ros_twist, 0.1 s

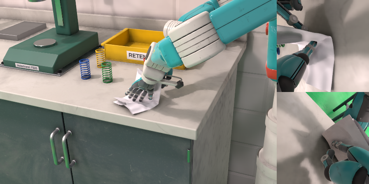R 338 48 870, -4 -9 -99, 34 94 -10, 0, tips 21 55 58, 17 91 68, 3 27 42, -7 24 39, -14 25 36. L 359 175 864, 13 44 -89, -59 76 28, 18, tips 37 -69 49, 19 -94 65, 2 -100 69, -11 -97 63, -26 -82 55. Camera 6 912 1324, 39 -80 -45, -91 -42 -4

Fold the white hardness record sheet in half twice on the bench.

right_twist: {linear: {x: 0.000, y: 0.000, z: 0.000}, angular: {x: 0.00, y: 0.00, z: 0.00}}
right_gripper: {position: 0.000}
right_thumb: {thumb_x: 0.000, thumb_y: 0.000, thumb_z: 0.000}
right_index: {index_x: 0.000, index_y: 0.000, index_z: 0.000}
right_middle: {middle_x: 0.000, middle_y: 0.000, middle_z: 0.000}
right_ring: {ring_x: 0.000, ring_y: 0.000, ring_z: 0.000}
right_little: {little_x: 0.000, little_y: 0.000, little_z: 0.000}
left_twist: {linear: {x: -0.005, y: 0.036, z: 0.035}, angular: {x: 0.00, y: 0.00, z: 0.00}}
left_gripper: {position: 0.018}
left_thumb: {thumb_x: 0.000, thumb_y: 0.000, thumb_z: 0.000}
left_index: {index_x: 0.002, index_y: 0.001, index_z: -0.009}
left_middle: {middle_x: 0.007, middle_y: -0.014, middle_z: -0.015}
left_ring: {ring_x: 0.000, ring_y: 0.000, ring_z: 0.000}
left_little: {little_x: 0.000, little_y: 0.000, little_z: 0.000}
